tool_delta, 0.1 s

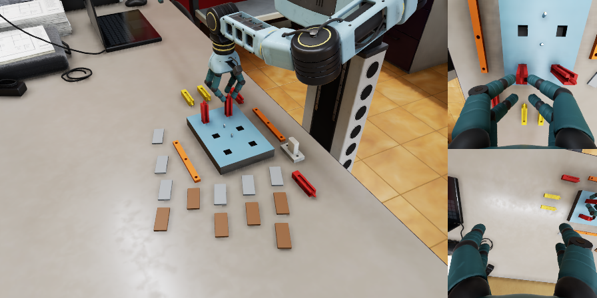R -211 367 1138, 0 100 0, 58 0 -82, 112, tips 19 -66 131, 19 66 131, -19 66 131, -19 -66 131. L -8 585 913, 1 100 0, -90 1 -43, 16, tips 18 15 131, 19 -18 131, -19 -15 131, -19 18 131. Camera 680, -1 66 75, 100 2 0

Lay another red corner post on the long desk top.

R500500500500500500500t500500500r500500500 L500499507500500500484t500499500i500504500m500502500r500496500
